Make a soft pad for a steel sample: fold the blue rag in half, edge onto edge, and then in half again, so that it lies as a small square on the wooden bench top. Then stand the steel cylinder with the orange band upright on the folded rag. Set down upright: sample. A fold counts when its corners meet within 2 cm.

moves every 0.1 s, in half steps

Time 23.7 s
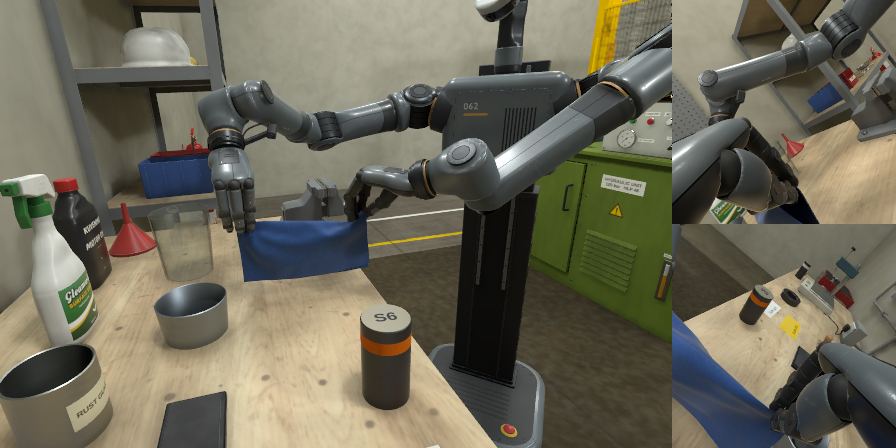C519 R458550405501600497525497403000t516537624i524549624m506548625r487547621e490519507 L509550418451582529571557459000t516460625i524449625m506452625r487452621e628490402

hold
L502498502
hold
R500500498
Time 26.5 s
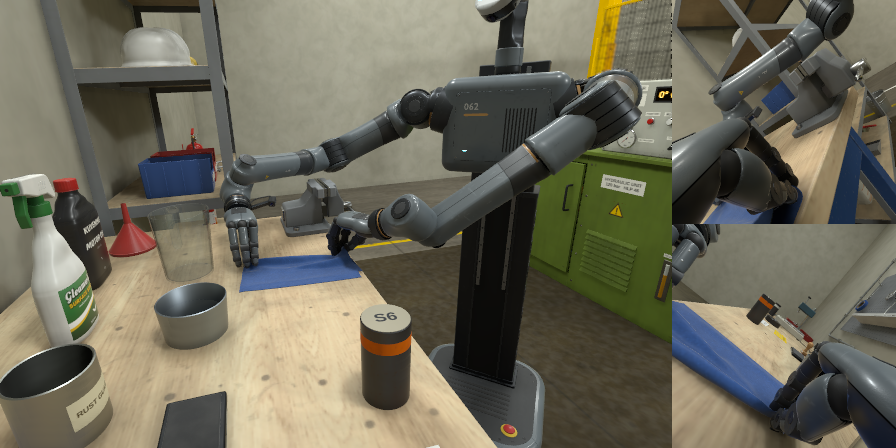C519 R449582439511588455523453415000t516537624i524549624m506548625r487547621e496542543 L500582452461586533566551444000t516459624i524449625m506452625r487452621e609511411

hold
L500510502
hold
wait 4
L501508504494500499500
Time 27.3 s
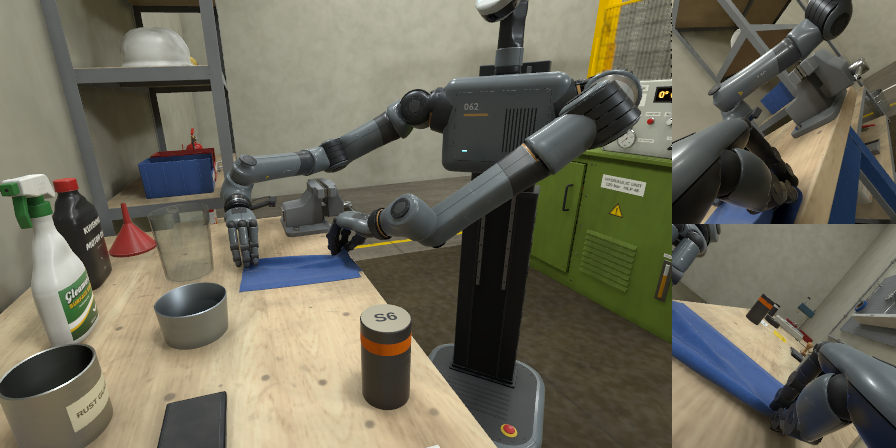C519 R449582439511588454522453415000t516537624i524549624m506548625r487547621e496542543 L500582452461586533565550444000t516459624i524449625m506452625r487452621e609511411

L501506506486500501500
L501502508477502504500
L501500508471504503500
L501498508465504504500
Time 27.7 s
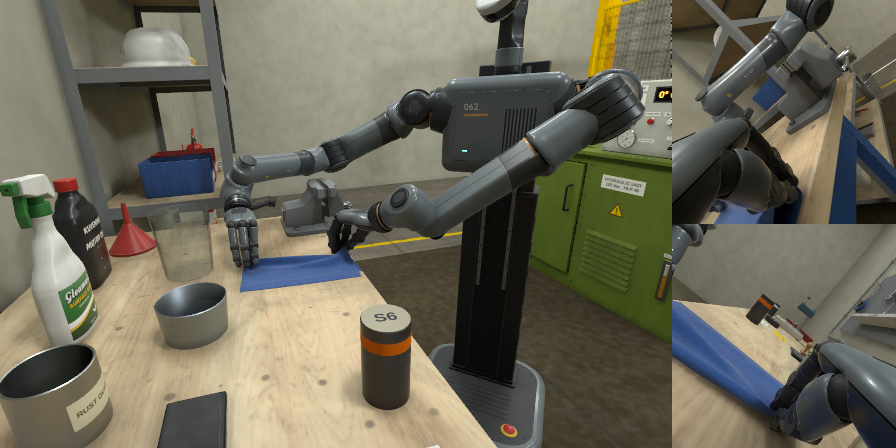C519 R449582439511588454522453415000t516537624i524549624m506549625r487547621e496542543 L501582453460590519564542435000t516459624i524449625m506452625r487452621e609508411

L499496508462502505500
R500504502 L498494510462502505500t505468485i498520491m500509495
L501496508462502505500t505466483i498521490m500510494
L500498510462504505500i498522490
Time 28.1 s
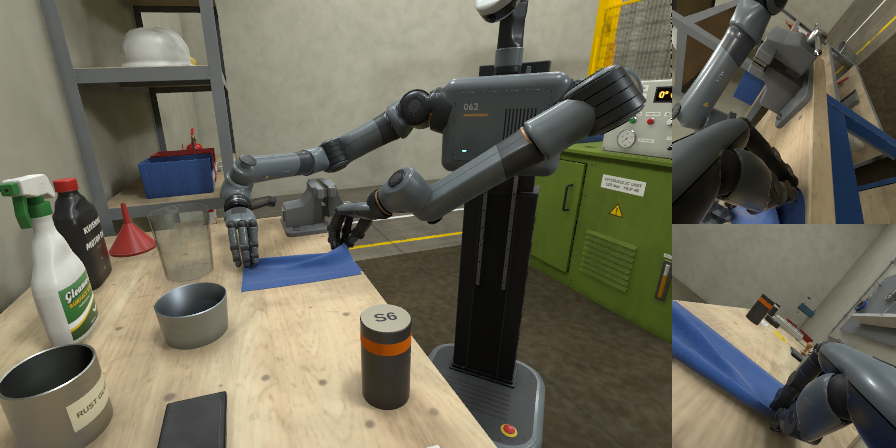C519 R449582440511588454522453415000t516537624i524549624m506549625r487547621e496542544 L500581454457590494561525425000t516460624i524449625m506452625r487452621e609505410

L500498510462504505500t505465482
L500500510462504505500t506464482i498523489
R500506500 L501504508462504505500m500511494
L500504510464502506500t506464481
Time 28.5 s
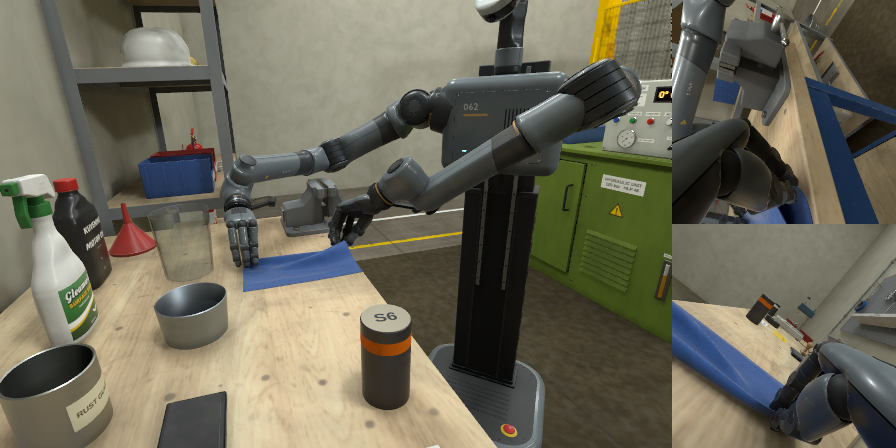C519 R449582440511588454522453415000t516537624i524549624m506549625r487547621e496542544 L500581455453583471559505419000t516459624i524449625m506452625r487452621e607502412

L501506508462502507500e486504512
L501506508462504505500
L499506508462504505500
L499506508464502506500
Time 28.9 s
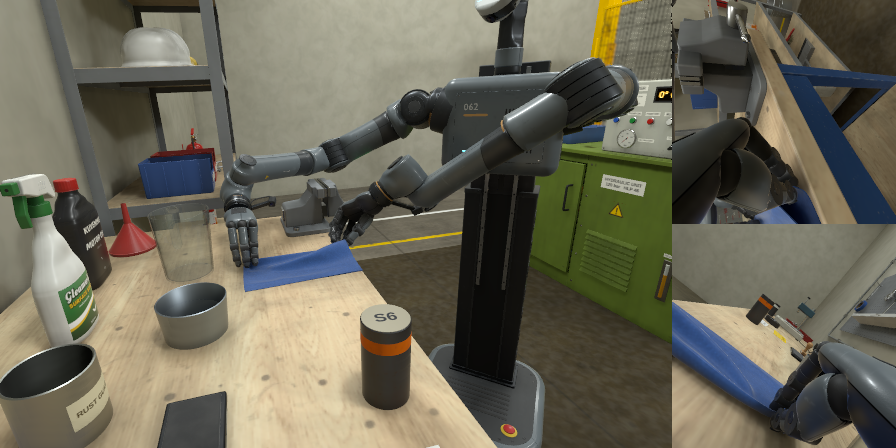C519 R449582440511588454522453415000t516537624i524549624m506549625r487547621e496542544 L500582456449570450557485419000t516459624i524449625m506452625r487452621e603502416

L499506506469502504500
L501504504475502503500
L500504502481502503500t504470486i498519491m500509495
Lt503477491i499515494m500507497
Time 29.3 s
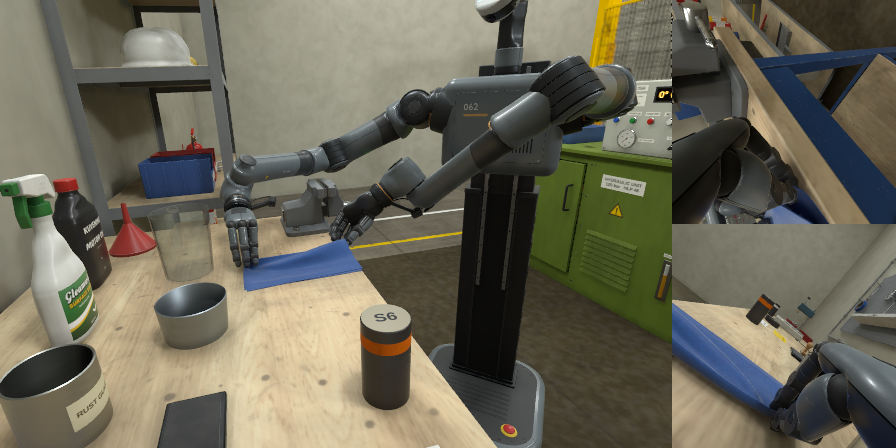C519 R449582440511588454522453415000t516537624i524549624m506549625r487547621e496542544 L500582457446557438557471423000t516459624i524449625m506452625r487452621e599500420

Lt503479492i499514495m500506497
Lt503476490i499516493m500507496
Lt503477491i499515494
L500502502t503480493i499512495m500505497
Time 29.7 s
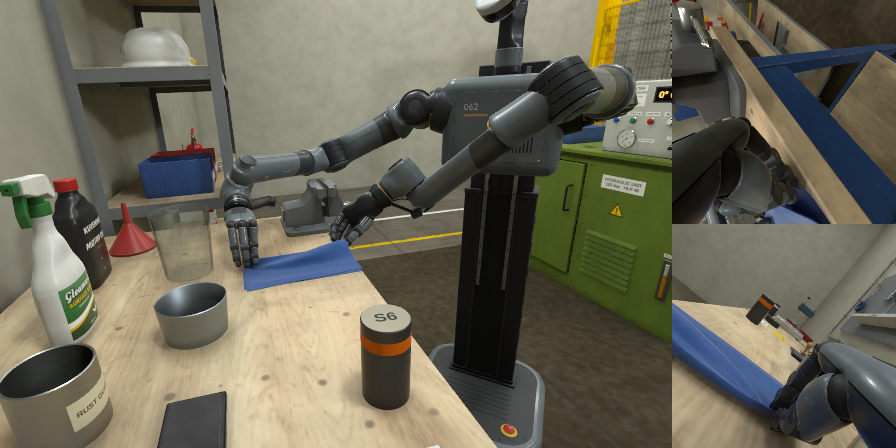C519 R449582440511588454522453415000t516537624i524549624m506549625r487547621e496542544 L500582456446557438557470423000t516460625i524449625m506452625r487452621e599500420

L499502504t502488495i500502499m500499498r500495500
L499502504t501502498i501494500m500489499r499490500
L497502506t501513499i501487500m500483500r498480502
L497500508t501514500i501485500m500484501r499485500
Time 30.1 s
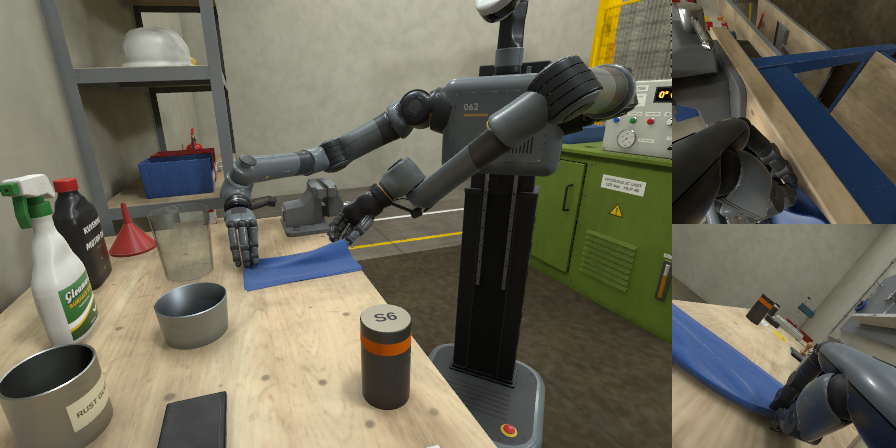C519 R449582440511588454522453415000t516537624i524549624m506549625r487547621e496542544 L500582457446557438557470423003t517463623i524446624m506442624r486442622e598500421

L497500508t500512500i501485500r499492499
L499500506t500505500i501485500r500498499
L499502504t500501500i501486501m500499500
Li501488501r500499500
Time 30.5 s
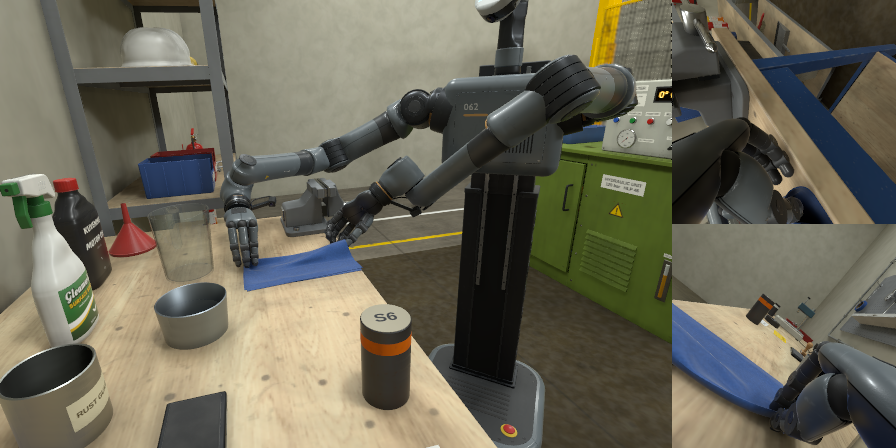C519 R449582440511588454522453415000t516537624i524549624m506549625r487547621e496542544 L500581458446556438557470423024t517474623i525435623m506432625r486433621e598500421

L509504506i501489502
L519504508
L527504509i501491502
L531506510500500498500i501493502
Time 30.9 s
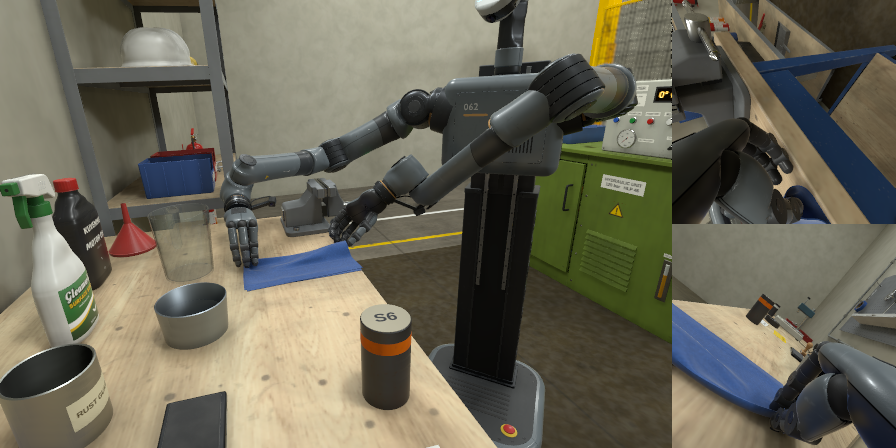C519 R449582440511588454522453415000t516537624i524549624m506549625r487547621e496542544 L503581459445556438557471423026t517474624i526430624m506432625r486433621e599500420

L531506510
L529506507i500496502
L525502507i500501501e505488497
L523500506i499507500e505486495
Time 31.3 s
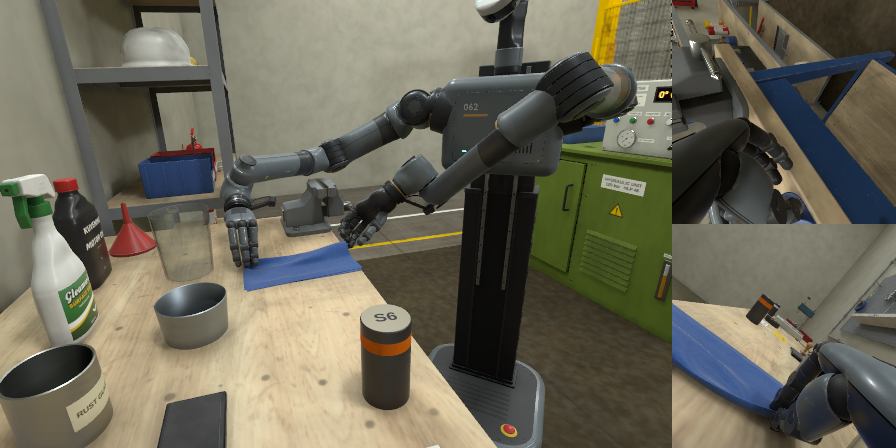C519 R449582440511588454522453415000t516537624i524549624m506549625r487547621e496542544 L509581461446557438557470423029t517474624i526425626m506432625r486433621e601499418

L516500503i499507499e505494495
Le502500498
Re496498499 Li500502499
hold
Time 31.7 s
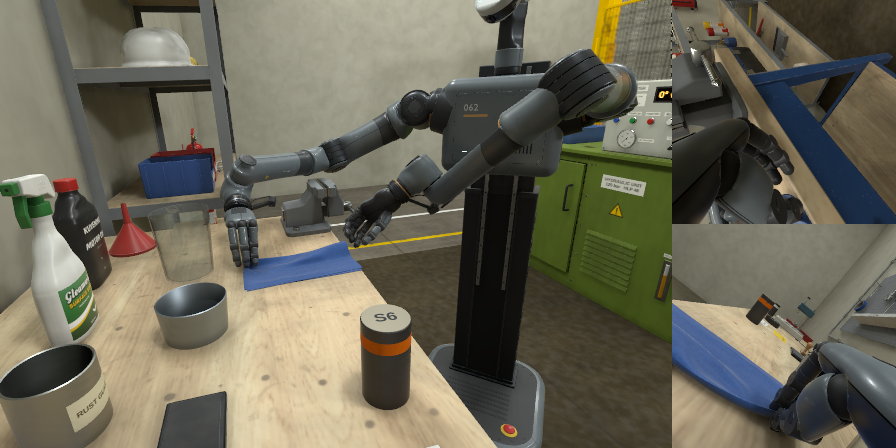C519 R449582440511588454522453415000t516537624i524549624m506549625r487547621e496541544 L511581462446557438557470423025t517474624i525432625m506432625r486433621e602498417

L498500500
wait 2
L498500500
hold
L498502500
hold
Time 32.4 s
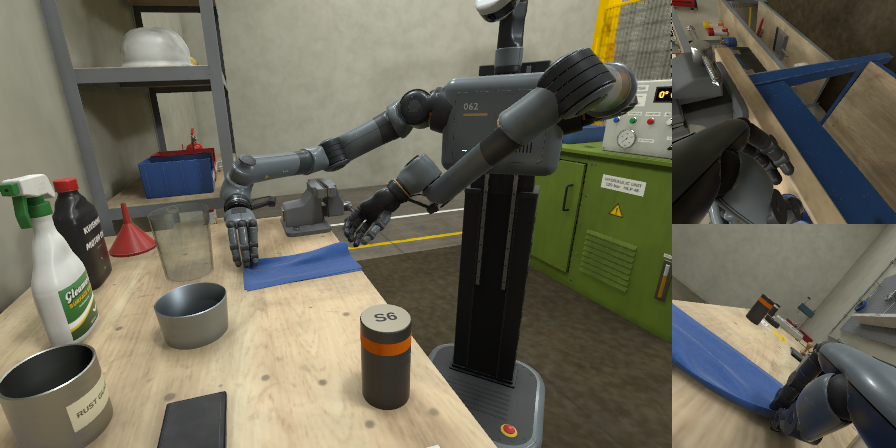C519 R449582440511588454522453415000t516537624i524549624m506549625r487547621e496541544 L511581462446557438557470423025t517474624i525433624m506432625r486433621e601498418

hold
hold
R500502498t505532485i499484492m500492495r500503501 L503494494506500501500t500506500i501494500m500494499r499494500
R500498498t502512495i500503500m500507499r499508501 L510488488514500503500t500511500i501489500m500489499r499489500
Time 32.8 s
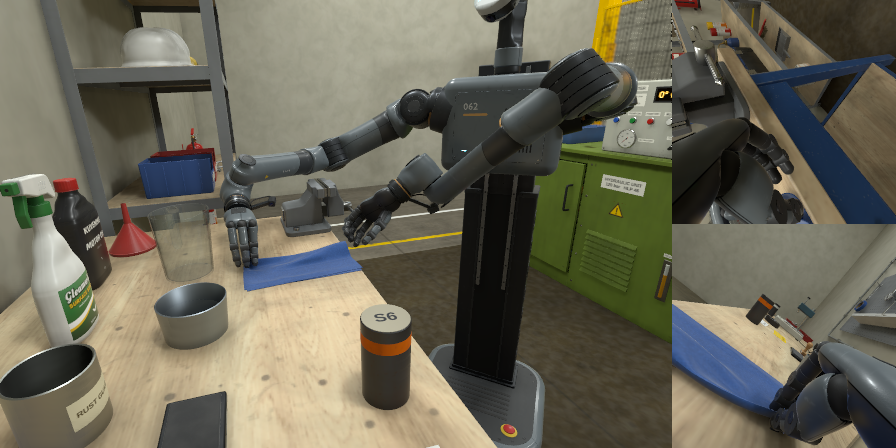C519 R449582440512588454522453415000t516537624i524549625m506549625r487549621e496541544 L511580461446558440557473422031t517477624i526429624m506429624r485429621e602498417

R500494498t501489499i502517501m500519500r498524501 L516482481521500506500t500516500i501485500m500485500r499485500
R502490498t501479500i502524500m500522500r498525500 L520476477529500507500t500518500i502483500m500483500r498483500
R502488498t501475500i502523499m500516499 L523472474533500508500t500518500i502483500m500482500r499484500
R500490500t500487500i501513499m500512499r499508499 L526472472535500509500t500514500i501487500m500486500r499486500
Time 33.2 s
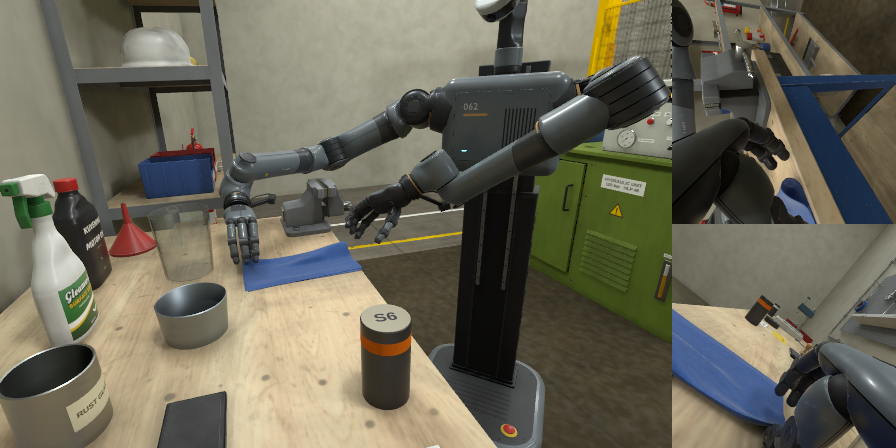C519 R449580439512588455522453415037t517519623i526574625m506571624r485574622e496540544 L516576456442567453558493419074t517498624i528408625m506408625r483409621e615502407

R500492502t500494500m500506500 L524474470535500509500
R500492502t500499500 L522476468535498509500
R499486508t500501500r500501500 L525476462533496508500i500499500
R497476518 L529474453531490508500
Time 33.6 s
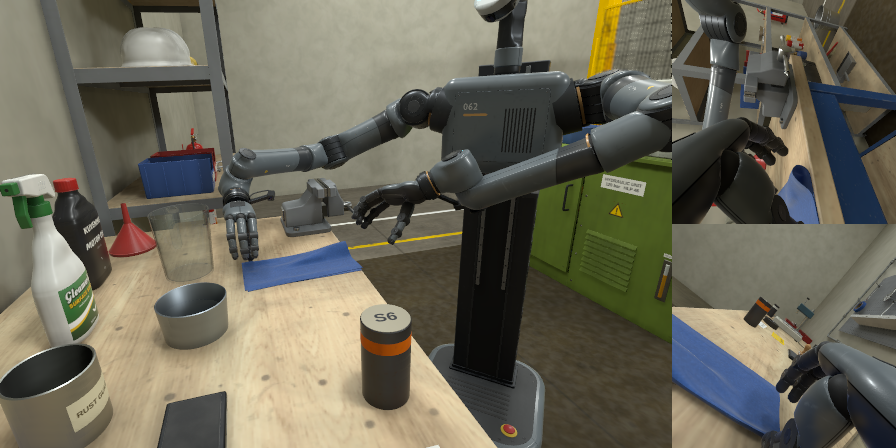C519 R449577441511588455522453415043t517517623i526576624m506576624r485576621e496539545 L521570449439573470559517421084t517504624i528404625m506403625r483403621e634511399

R500470520 L533476441529484505500
R503468517500504498500 L535478431528480505500
R506474509505514497500 L534478427528478503500
R508482501509526496500 L532480425528476503500
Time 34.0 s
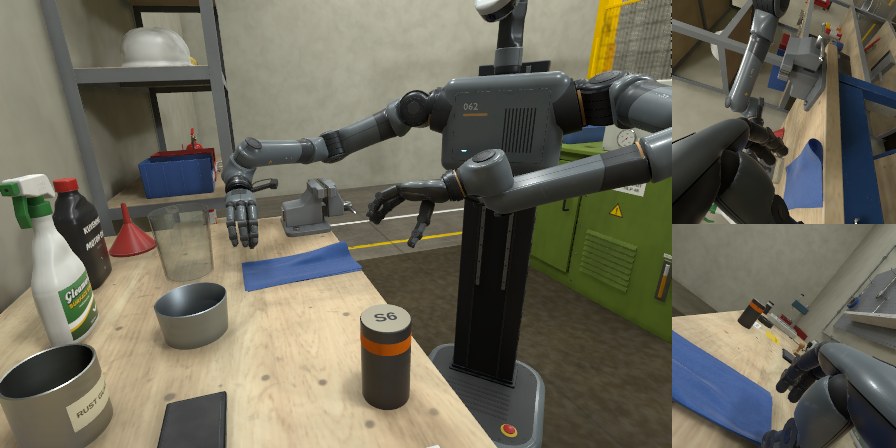C519 R449571444510589456515455412042t517517623i526576624m506576625r485576621e496536551 L529565435440577477569535437084t517504624i528403625m506403625r483403621e652517397

R513486494511532494500 L532480425528476503500
R518488493512534492500e495434538 L534480425528476503500
R520488491512536492500e491416529 L535480423526476503500
R520488490513536494500e489408514 L535480423526476503500
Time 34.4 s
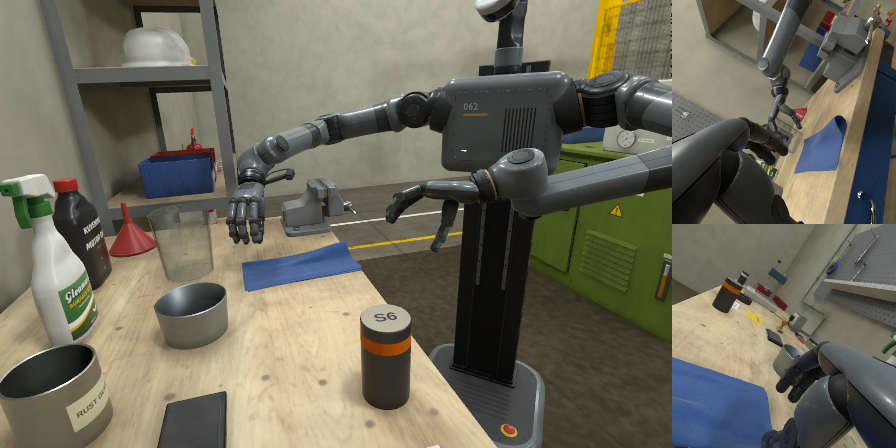C519 R453569442504593463489463408042t517517623i526576624m506576625r485576621e495522558 L537561418442580483578547459084t517504624i528403625m506403625r483403621e667520399

R520488490511536494500e493408507 L534480425526478503500
R520486490509534494500e496440501 L532482427526478503500
R523488488512534492500 L532482427526478503500
R521488488512536492500 L534480427526476503500
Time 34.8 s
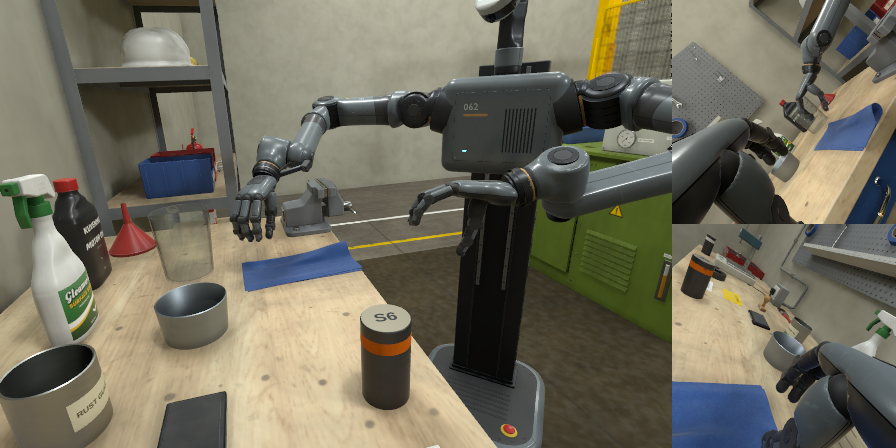C519 R457567440500596471464473410042t517517623i526576624m506576625r485576621e494510559 L544557402443581489582555482084t517504624i528403625m506403625r483403621e678519402

R519488487509536494500 L534482429526478501500
R517486487511536494500 L530482434524480502500
R517486487511536494500 L523484443520482502500
R519486487511536494500 L518492459514486501500
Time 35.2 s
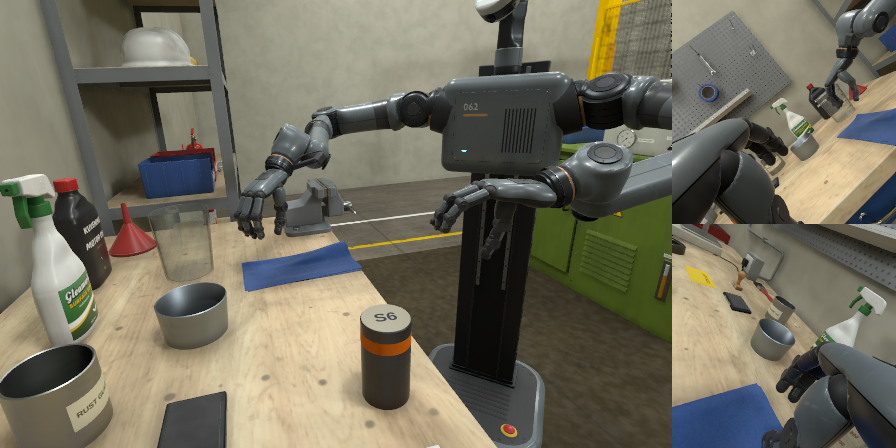C519 R461564437498598479440482422042t517517623i526576624m506576625r485576621e493517557 L550553389443582495582557504084t517504624i528403625m506403625r483403621e684516404

R521488488511536494500 L510494477508494501500
R521486488513536494500 L503498492502498500500
R518488489514536492500
R519488487512534492500
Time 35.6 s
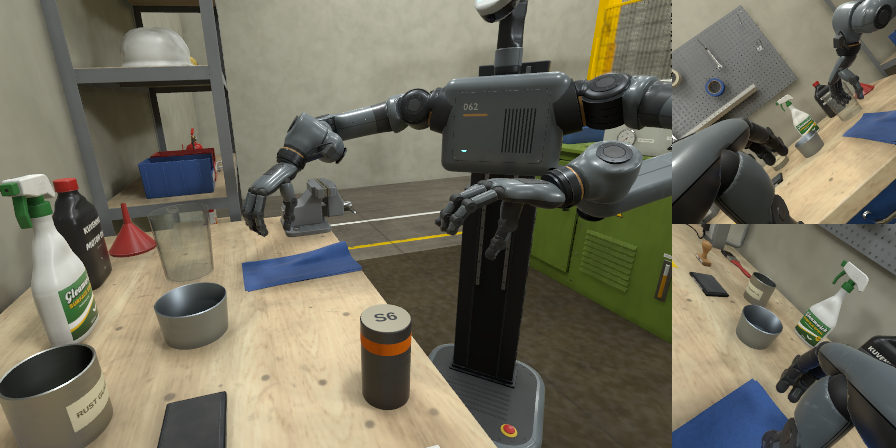C519 R465561435499599488420493440042t517517623i526576624m506576625r485576621e491523548 L551553388443582496582557507084t517504624i528403625m506403625r483403621e685516404

R519488487513534494500
R519486487513534494500
R518488489511534494500
R518490489511532494500
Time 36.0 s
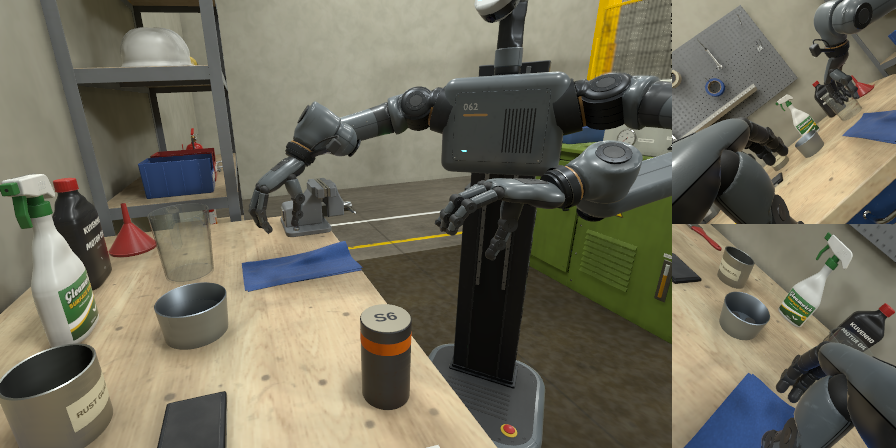C519 R469558433502600497407501462042t517517623i526576624m506576625r485576621e489527536 L551553388443582496582557506084t517504624i528403625m506403625r483403621e685516404

R516490491511526494500
R511492494509520496500
R507496497504512499500
R502498498
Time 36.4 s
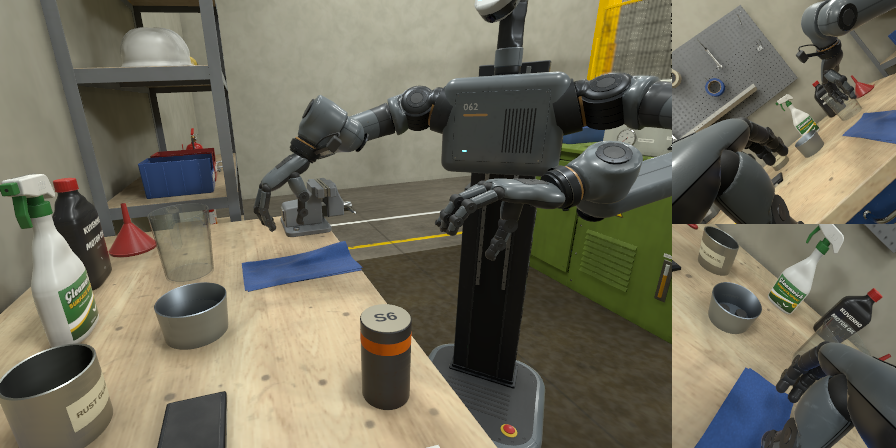C519 R472557432504600501403505475042t517517623i526576624m506576625r485576621e489528527 L551553388443582496582557506084t517504624i528403625m506403625r483403621e685516404

hold
hold
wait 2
R500500502
R498500502
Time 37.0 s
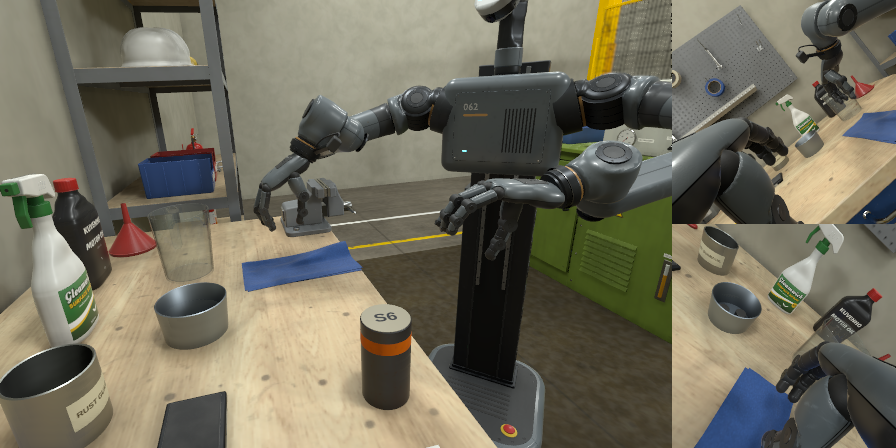C519 R471557432504600501403505474042t517517623i526576624m506576625r485576621e489528527 L551553388443582496582557506084t517504624i528403625m506403625r483403621e685516404

hold
hold
hold
R506516503
R511532508500498502500
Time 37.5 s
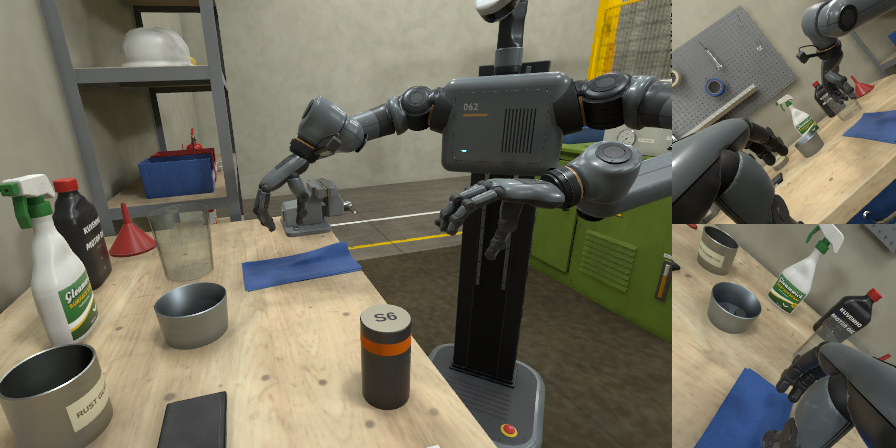C519 R472558432504600501403505474042t517517623i526576624m506576625r485576621e489529528 L551553388443582496582557506084t517504624i528403625m506403625r483403621e685516404

R516552511499496504500
R518564513499494504500e507516528
R518568513499494504500e507514526
R514560511497496506500e507512520
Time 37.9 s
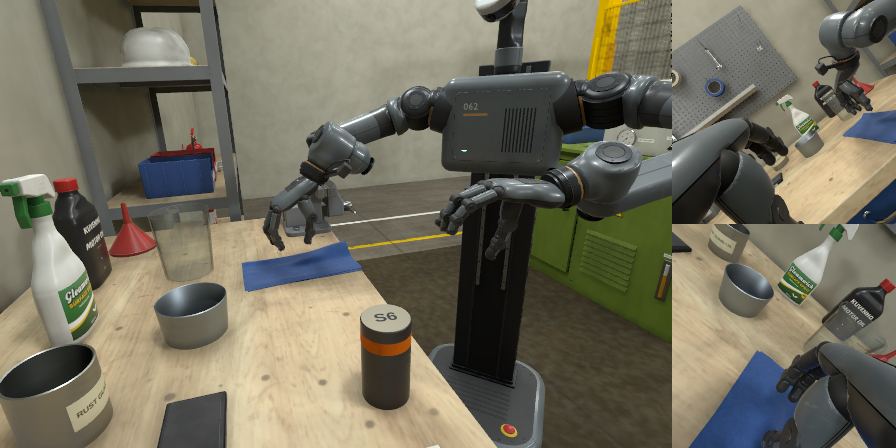C519 R475571435502600501404502471042t517517623i526576624m506576625r485576621e491532533 L551553388443582496582557506084t517504624i528403625m506403625r483403621e685516404

R511546508e505512515
R507534505500498502500
R504528503
R500528502
